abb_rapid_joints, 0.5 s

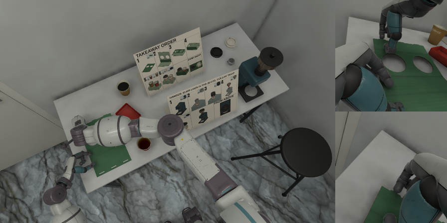R joints 103 1 -94 64 41 -69 78, 876 200 803, 1 0 -100, 100 -7 1, 27, tips 24 26 134, 24 93 136, 8 54 93. L joints 35 28 3 101 71 -66 13, 696 242 798, -4 -75 -66, -100 7 -2, 20, tips 27 -30 153, 25 -87 154, 8 -54 92. Torso joints 430. Base. Camera 335 -29 2030, 29 -19 -94, -52 -85 1
T_ROB_R: MoveAbsJ [103.0,1.4,-93.5,63.7,41.3,-68.6,78.3], vmax, fine, tool0;
T_ROB_R: g_MoveTo 27.5;
T_ROB_R: Set_thumb [23.9,25.6,133.7];
T_ROB_R: Set_index [24.2,92.7,136.0];
T_ROB_R: Set_middle [8.4,54.2,92.8];
T_ROB_L: MoveAbsJ [35.1,27.5,2.9,101.0,70.6,-66.3,13.2], vmax, fine, tool0;
T_ROB_L: g_MoveTo 20.0;
T_ROB_L: Set_thumb [26.6,-30.1,152.6];
T_ROB_L: Set_index [24.6,-86.6,154.4];
T_ROB_L: Set_middle [8.5,-54.3,91.7];
Set_torso [430.4];
Set_base [0.0,0.0,0.0];

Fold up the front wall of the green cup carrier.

T_ROB_R: MoveAbsJ [103.5,2.1,-94.1,66.8,38.4,-69.9,81.1], vmax, fine, tool0;
T_ROB_R: g_MoveTo 12.0;
T_ROB_R: Set_thumb [23.9,25.7,133.7];
T_ROB_R: Set_index [25.3,81.5,131.9];
T_ROB_R: Set_middle [7.7,54.2,92.7];
T_ROB_L: MoveAbsJ [35.0,27.4,2.1,100.4,69.6,-66.4,13.4], vmax, fine, tool0;
T_ROB_L: g_MoveTo 26.4;
T_ROB_L: Set_thumb [21.5,-25.7,153.3];
T_ROB_L: Set_index [21.6,-90.4,155.0];
T_ROB_L: Set_middle [8.5,-54.3,91.8];
Set_torso [429.5];
Set_base [0.0,-0.2,0.0];
